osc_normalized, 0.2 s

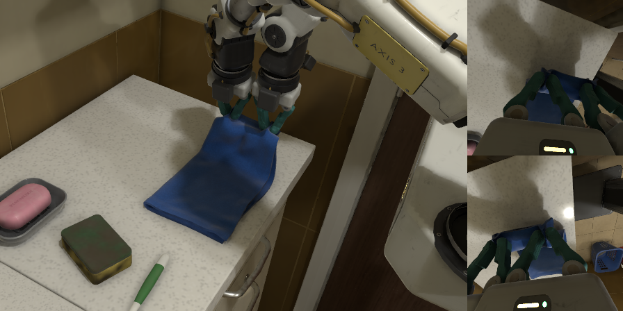R 407 -115 963, 1 -11 -99, -100 -3 0, 3. L 486 -113 963, 1 -25 -97, -100 -3 0, 4. Camera 186 602 1456, 29 -74 -61, -88 -45 13

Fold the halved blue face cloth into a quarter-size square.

[0.000, 0.077, 0.053, -0.026, -0.002, -0.001, 1.00, -0.001, 0.078, 0.051, -0.030, 0.000, 0.003, 1.00]
